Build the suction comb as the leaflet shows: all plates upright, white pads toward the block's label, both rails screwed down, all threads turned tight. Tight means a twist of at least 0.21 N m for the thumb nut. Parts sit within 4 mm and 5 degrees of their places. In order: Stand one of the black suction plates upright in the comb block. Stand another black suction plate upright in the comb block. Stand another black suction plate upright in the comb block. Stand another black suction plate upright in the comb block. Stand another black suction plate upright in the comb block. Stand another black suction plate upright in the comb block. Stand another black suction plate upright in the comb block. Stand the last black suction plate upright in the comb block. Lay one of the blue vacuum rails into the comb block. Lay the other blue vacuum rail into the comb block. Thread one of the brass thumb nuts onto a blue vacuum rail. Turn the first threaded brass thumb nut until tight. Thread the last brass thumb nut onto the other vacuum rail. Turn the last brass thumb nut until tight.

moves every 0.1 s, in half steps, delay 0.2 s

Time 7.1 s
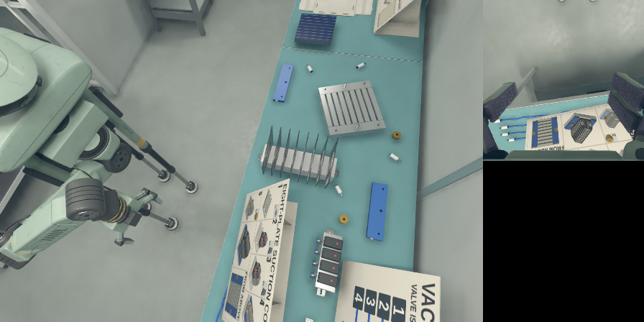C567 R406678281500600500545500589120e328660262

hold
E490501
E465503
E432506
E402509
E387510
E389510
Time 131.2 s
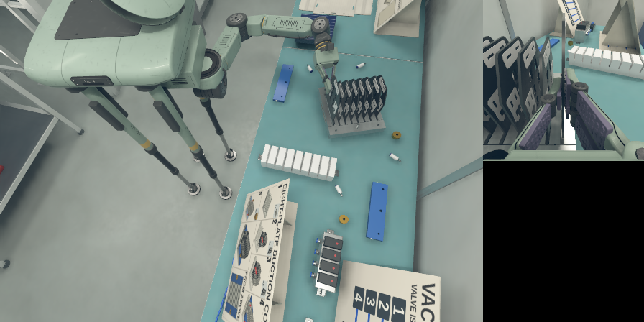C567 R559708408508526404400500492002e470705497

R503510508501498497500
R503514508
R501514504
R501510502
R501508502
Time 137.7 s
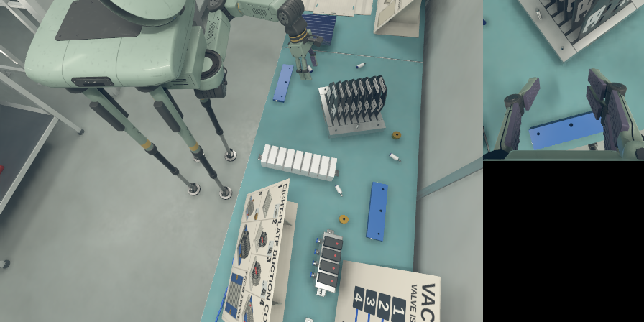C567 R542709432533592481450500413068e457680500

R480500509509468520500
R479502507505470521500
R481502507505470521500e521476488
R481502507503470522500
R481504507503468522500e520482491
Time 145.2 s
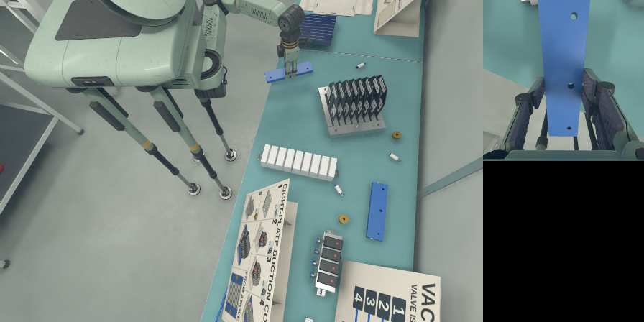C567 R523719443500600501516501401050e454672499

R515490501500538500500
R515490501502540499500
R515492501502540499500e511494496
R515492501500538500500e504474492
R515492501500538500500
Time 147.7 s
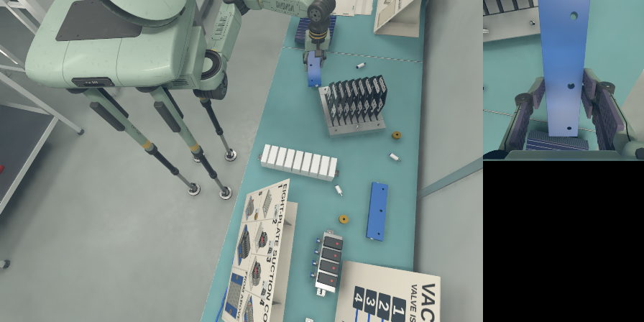C567 R549713442502600500400502509050e475670493

R523498494501538497500e513476489
R525498493502540499500
R525500491500538500500e521500488
R526500491500538500500
R526500489499540498500
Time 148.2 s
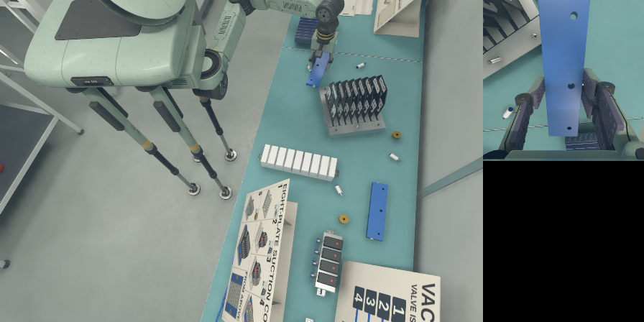C567 R555713441502600500411502545050e480669491

R526498489499538498500
R526498489500538500500
R526500489500540500500
R526502489500540500500
R525500487500538500500
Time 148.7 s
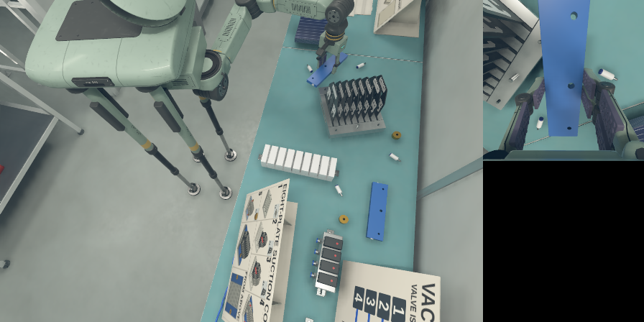C567 R562713438502600498432503574050e487671488

R525500487499536498500
R526502484499538498500
R526502484500540500500e522490484
R526502484500538500500e519474481
R526502483499536498500
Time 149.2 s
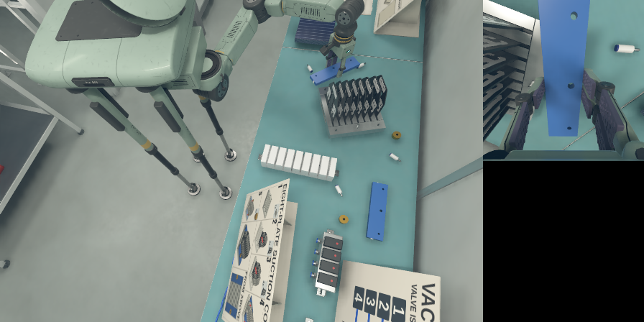C567 R569714435502600497460503592050e495674484

R525502481499526498500
R527502480500516500500
R523502481
R517502483
R510500492
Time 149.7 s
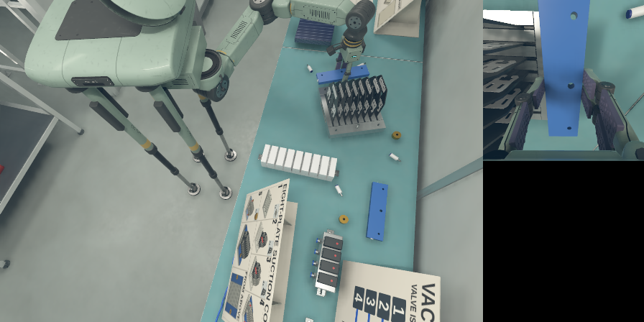C567 R577716430500600496490504599050e501671479

R503498497
R500498500499502498500
hold
R500498500500500500500
hold
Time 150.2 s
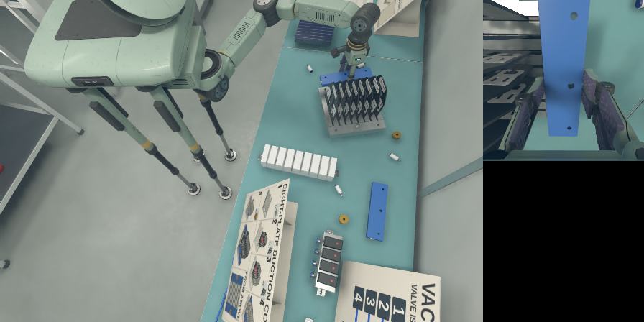C567 R579717428501600497491503600050e504672477

R501498496
R499498492500502500500
R500498489
R500498487
R501498485
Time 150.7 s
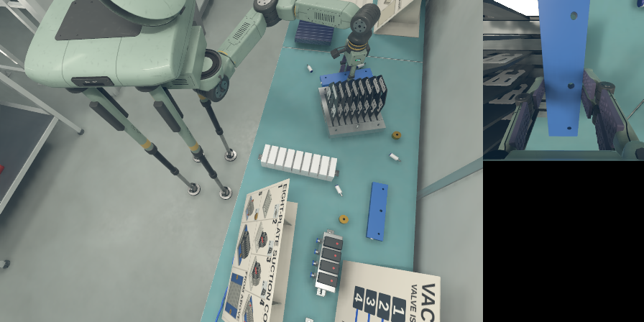C567 R579717427500600497492503600050e504672477

R503498484
R503500484
R502500487
R500500489
R499498492
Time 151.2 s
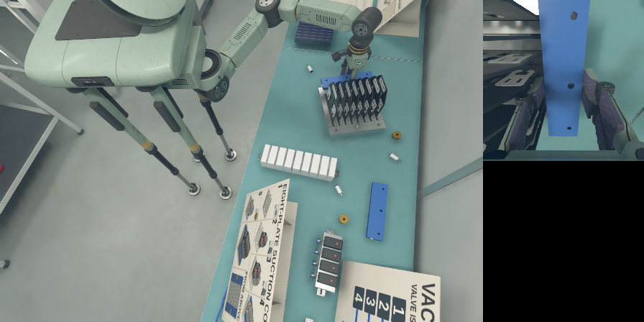C567 R580717423500600497492503600050e506672475

R498498494
hold
hold
hold
R500498500
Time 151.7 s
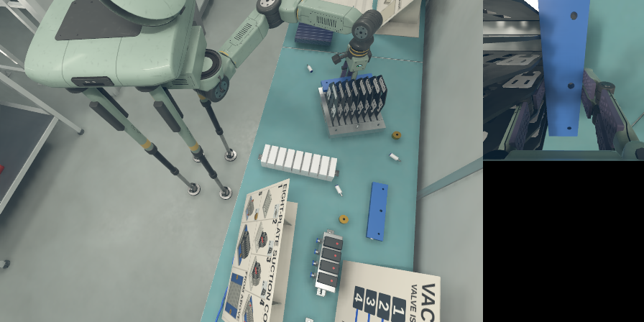C567 R580717421500600497492503600050e507672475

R499500498
R499502498
R499502498
R499502498
R499504498
R500506500
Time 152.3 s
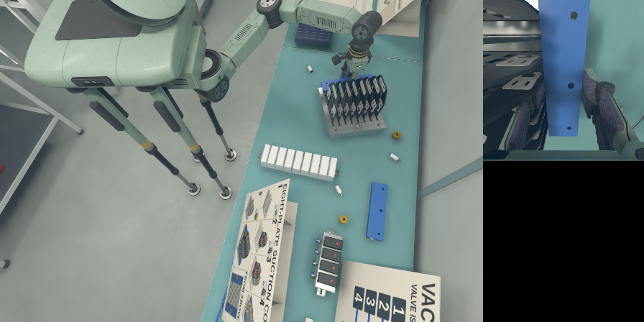C567 R580718421500600497492503600050e507672475

R500510500
R500508500
R500508500
R499506498
R499506498
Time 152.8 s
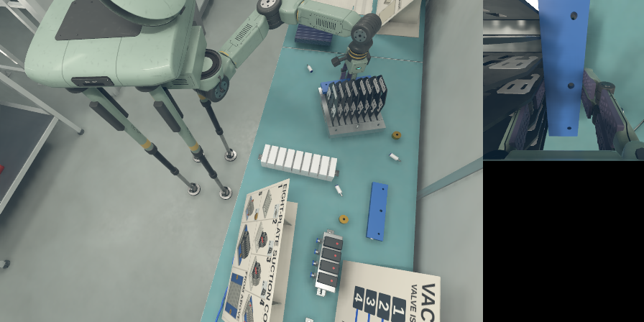C567 R580720421500600497492503600050e507673475

hold
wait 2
R501498497
R500500500
R500504500
R499504498
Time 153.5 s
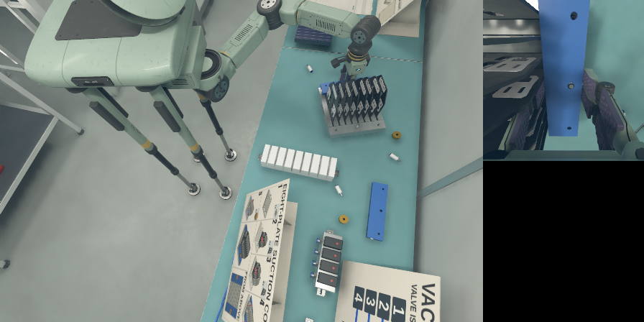C567 R580722421500600497492503600050e507674475

R499504498
R499504498
R500506500
R500508500
R500504500
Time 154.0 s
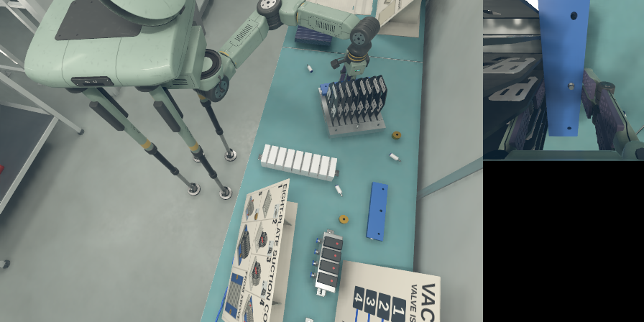C567 R580723421501600497492503600050e507674475

R497502499
hold
hold
hold
R500500500500500500514
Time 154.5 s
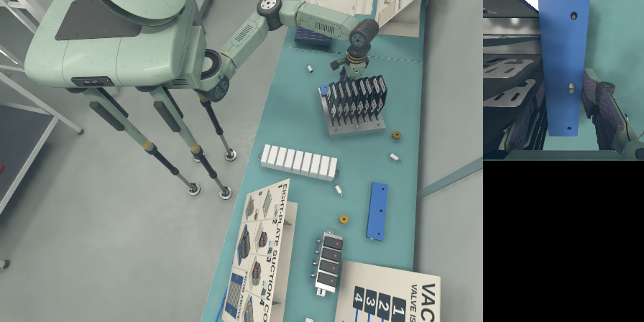C567 R580725421501600497492503600050e507675476

R500500500500500500506
hold
hold
hold
hold
hold
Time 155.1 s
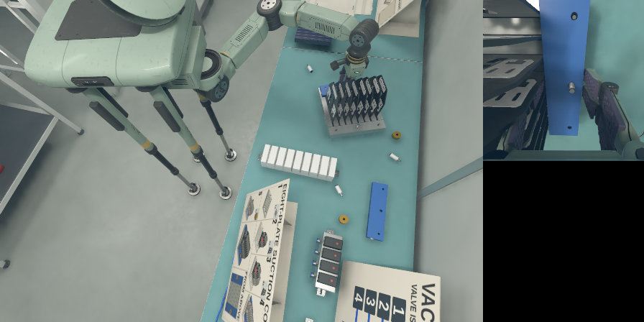C567 R580725421501600497492503600056e507675475

hold
R500496500
R500492500
R499486498
R498482501
R498480507
R499478515
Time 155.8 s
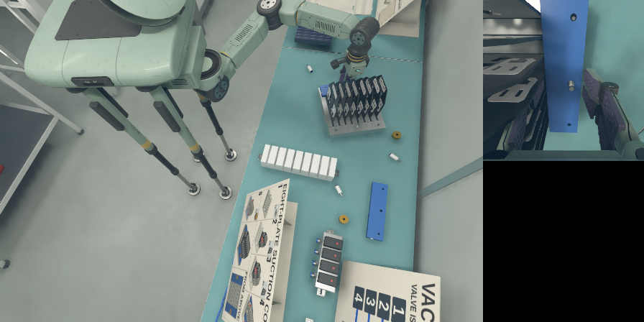C567 R580723421501600497492503600056e507675475

R498478520
R499476522
R499470522
R499462522500496500500
R497446516500486500500
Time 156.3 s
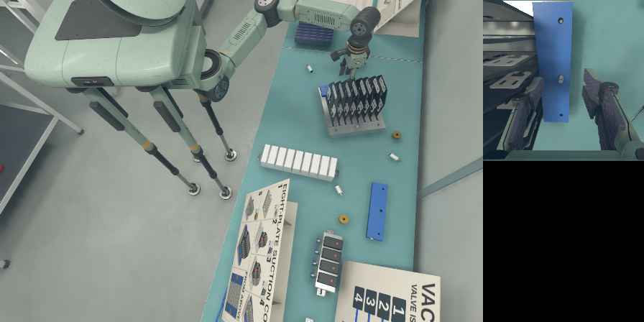C567 R579717425501600497492503600056e505672476

R497430510500476500500
R499422504500472500500
R501422502500470500500
R500424500500470500500
R500428500500468500500
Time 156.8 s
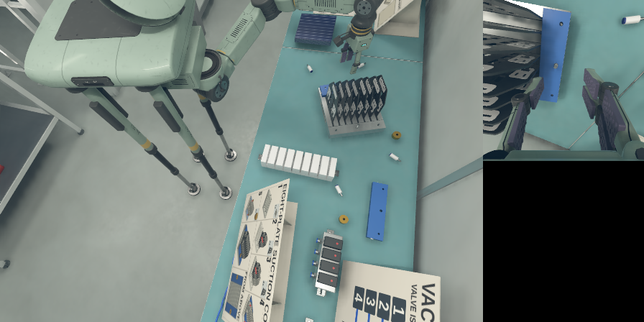C567 R579700429502600497475504597056e503664475

R499450498501468502500
R501474497501464502512
R500490494500462500500
R499492490500462500500
R498492488500464500500
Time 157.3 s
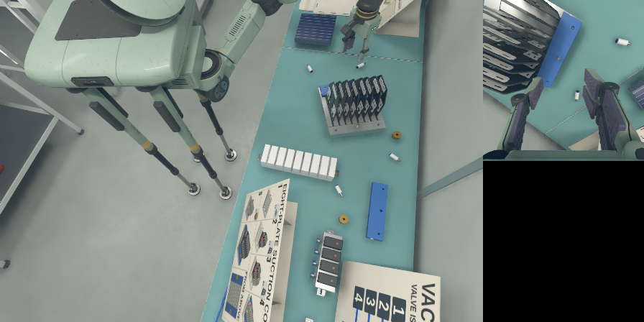C567 R579687428502600497449503586058e503655471

R500492483500464500500
R499494479501462502500e499478485
R497494478501462502500
R496494476500464500500
R497496473500464500500
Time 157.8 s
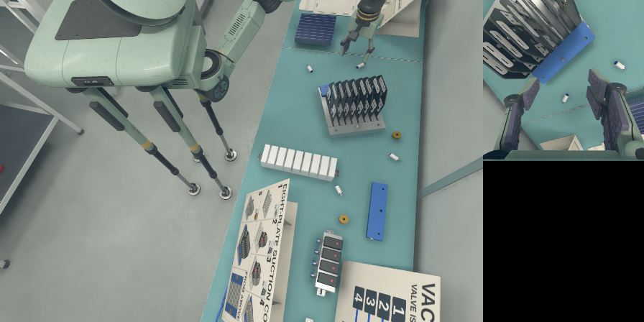C567 R578684424502600498420502560068e502651468

R496498472500464500500
R496498470500464500500e509498488
R495498468500464500500e515508488
R495498468501462502500
R494498466501462502500
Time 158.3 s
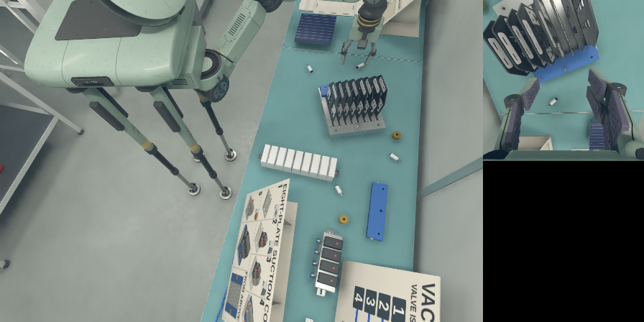C567 R577683416502600499405502530068e503647465

R496498463500464500500
R497500461500464500500e516504486
R497502461500464500500e521514486
R496502463498464501500
R494500464498462501500
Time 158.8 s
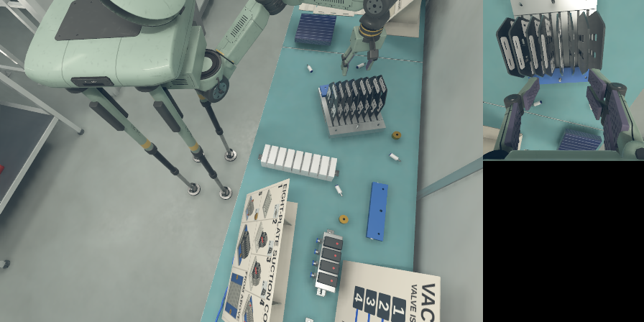C567 R576683406501600500400501496068e507647460

R496500463500462500500
R498502463500464500500e517504481
R496502463500464500500e522516484
R496502465498462501500
R496502465498462501500
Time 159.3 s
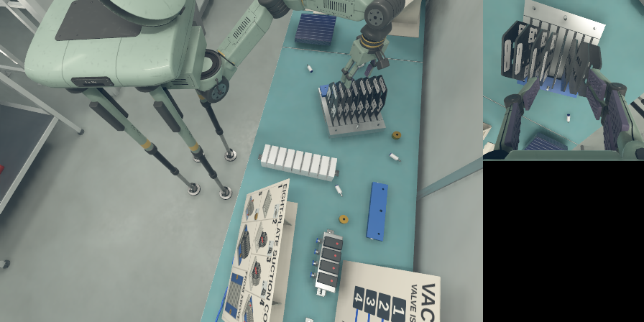C567 R575683398501600501406501466068e510647455

R495504468501464502500
R495504468500464500500e513504483
R498504471498464501500e517516488
R498504477498470501500
R499502485500480500500
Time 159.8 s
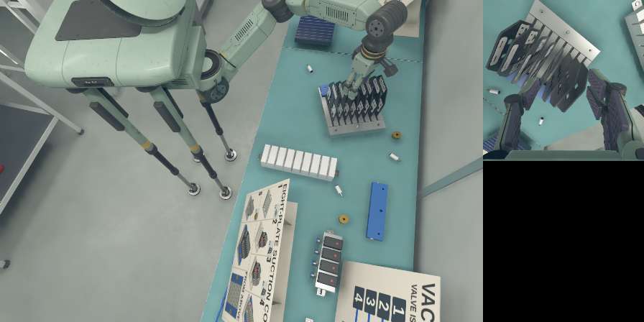C567 R574684389500600501423501436068e513647451

R497500492500490500500
R499498496500496500500
R500500500
hold
hold
hold
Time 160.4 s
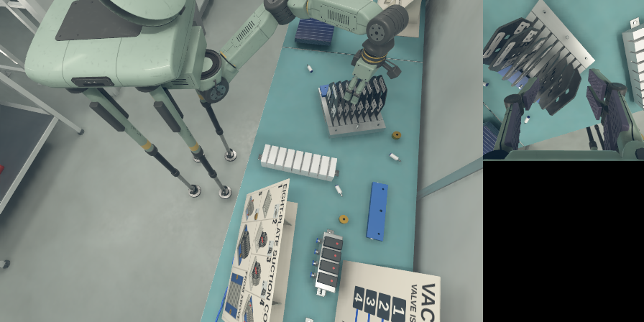C567 R574685385500600500435500424068e515648449

B501498500
B504492500
B509483500
B514474500
B517468500
B519465500
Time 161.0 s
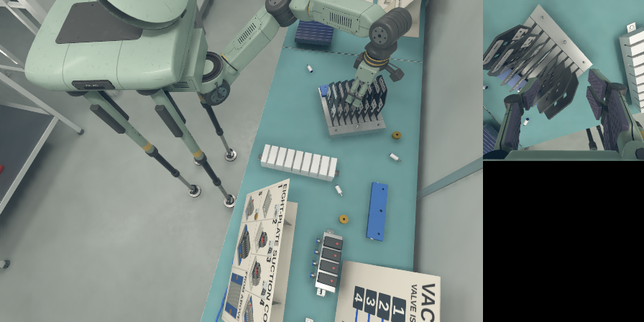C567 R576685380500600500435500424068e516648446

B521462500
B520463500
B518467500
B515473500
B511480500
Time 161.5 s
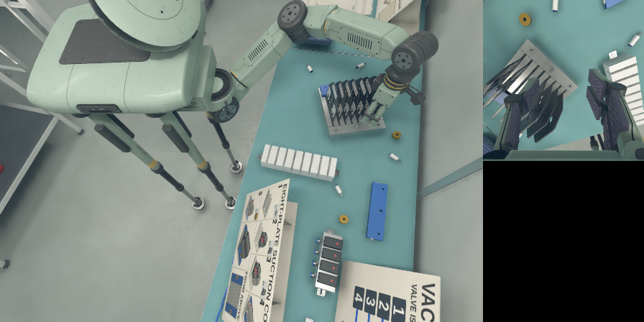C567 R585685360500600500435500424068e525648426

B506488500
hold
hold
hold
hold
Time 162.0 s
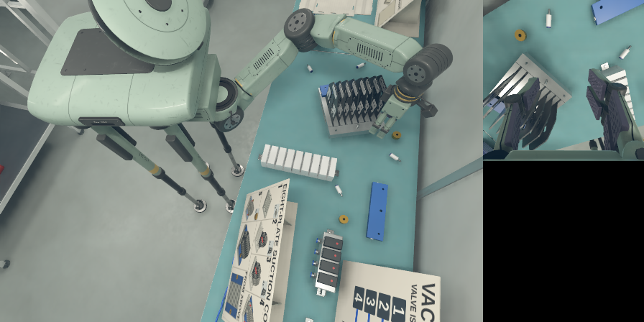C567 R588685352500600500435500424068e529648416

hold
hold
hold
R500500494500494500500
R502500487500488500500
R503500480500482500500
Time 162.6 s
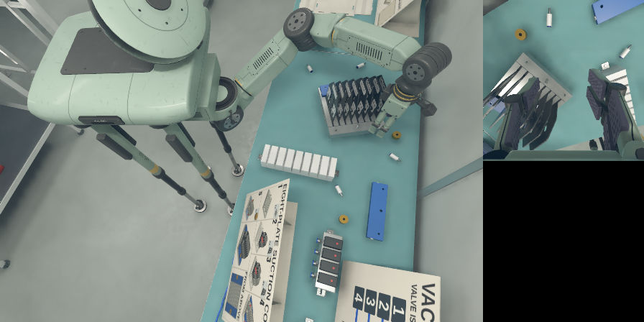C567 R588685353500600500435500424068e529648417

R503504471500478500500
R501506461500470500500e519512474
R502506457500464500500e524518471
R503508454500464500500
R502508451500462500500
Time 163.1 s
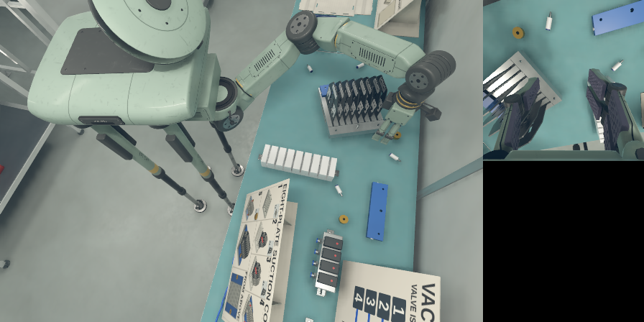C567 R589685348500600500447500415068e531648412

R502508451500462500500
R502510451500462500500
R502512451499462498500e513504466
R500514451499462498500e520520467
R501516453500464500500
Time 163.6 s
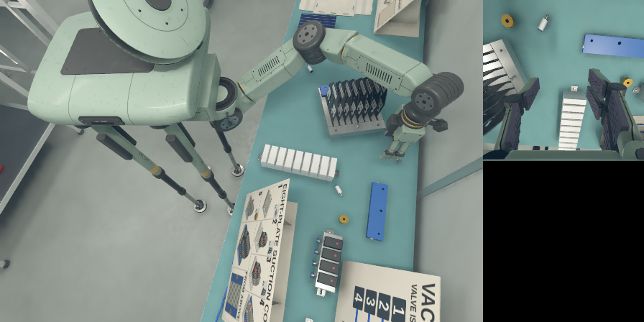C567 R589688334499600500483500401068e535648402

R501520453500464500500
R499520454500462500500
R497518456500462500500
R499520456499464498500
R499524456499464498500
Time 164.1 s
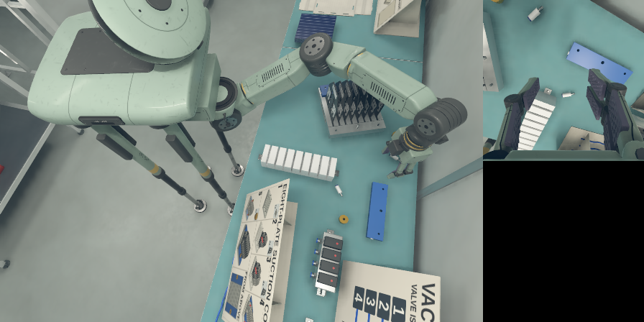C567 R589692321499600501518501402068e539651393

R500524458500462500500
R501526461500462500500
R501528461500462500500
R500528464499464498500
R501530466499464498500
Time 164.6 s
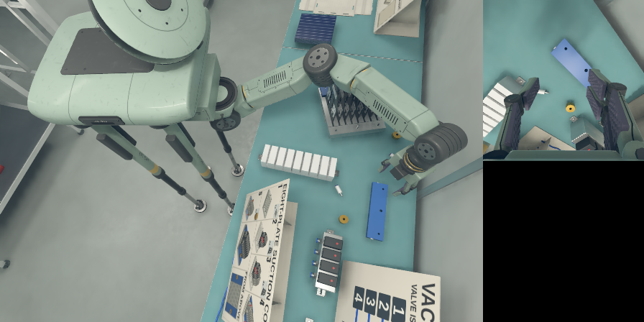C567 R589698310499600501548501412068e541653383

R500532470498464501500
R498534471498462501500
R499534473500462500500
R500534475499462498500
R502536480499462498500
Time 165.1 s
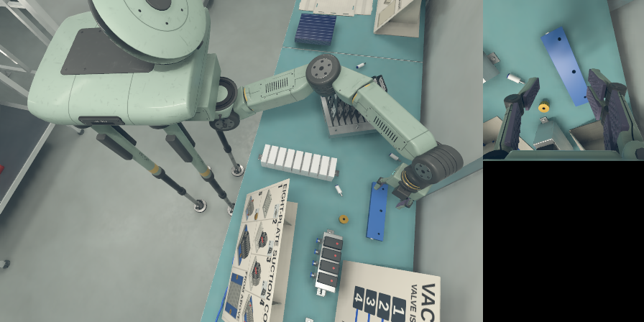C567 R590706301499600500575501434068e542655377

R501538485500462500500
R499540485500466500500
R499548490500476500500
R498552494500488500500
R499548496
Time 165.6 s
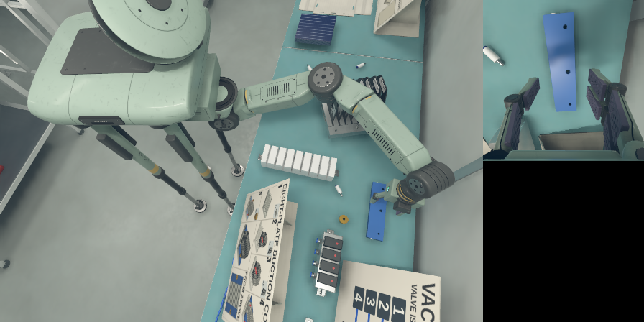C567 R590716296500600500593501464068e543658373

R497540499
R500528500
R501522502
R500516500
R500512500
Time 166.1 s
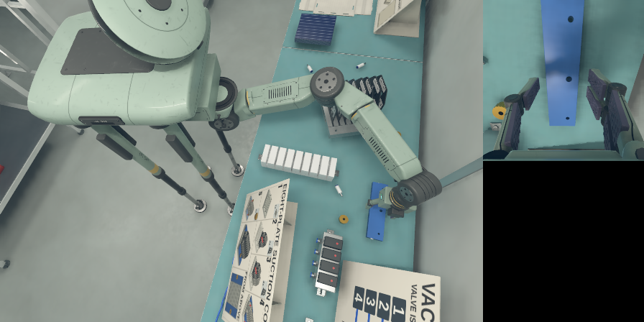C567 R589728294500600500596501472068e545663373

hold
hold
hold
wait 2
R501500502
hold
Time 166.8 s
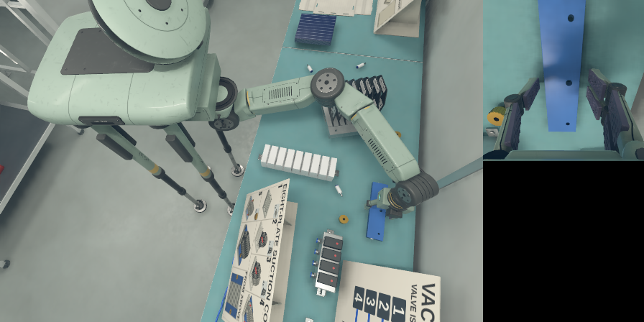C567 R589731294500600500596500472068e545664373

hold
hold
R498504501500500500496
R498510501500500500490
R498512501
R498510501
